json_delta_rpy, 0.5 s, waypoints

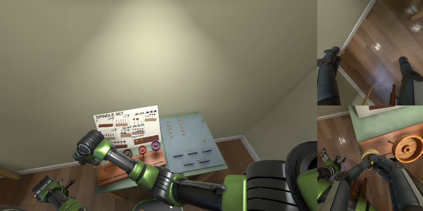R 373 291 1019, 0 0 -100, -6 -100 0, 0, tips 0 -10 146, 12 8 147, -12 7 147. L 322 558 740, 30 29 -91, -71 -57 -42, 126, tips 0 75 145, 12 -74 147, -12 -74 147. Base. Head -9 49. Camera 110 -9 1716, 65 -10 -75, -15 -99 0

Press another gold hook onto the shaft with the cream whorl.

{"right": {"position": {"x": 0.0, "y": 0.0, "z": 4.0}, "rotation": {"roll": -0.3, "pitch": 0.0, "yaw": 0.0}, "thumb": {"thumb_x": 0.0, "thumb_y": 3.4, "thumb_z": -1.2}, "index": {"index_x": 0.0, "index_y": -2.9, "index_z": -0.4}, "middle": {"middle_x": 0.0, "middle_y": -3.2, "middle_z": -0.1}}, "left": {"position": {"x": 0.1, "y": -0.4, "z": 0.5}, "rotation": {"roll": 0.1, "pitch": 0.0, "yaw": 0.0}}, "base": {"forward": 0.0, "left": 0.8, "turn_left": 0.0}}
